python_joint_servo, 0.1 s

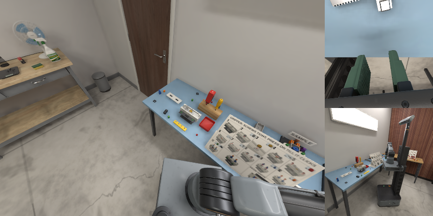R joints 94 56 81 1 43 -69, 23 -534 893, 1 0 -100, -43 -90 -1, 32. Torso joints 594. Base. Camera 14 178 1617, 63 10 -77, 16 -99 0
arm.servo_j([1.641, 0.981, 1.410, 0.009, 0.754, -1.204])
arm.gripper.move(0.032)
torso.move(0.594)
base.move(0.000, 0.000, 0.000)

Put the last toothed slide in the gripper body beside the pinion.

arm.servo_j([1.602, 1.087, 1.219, 0.007, 0.832, -1.187])
base.move(0.000, 0.000, 0.001)
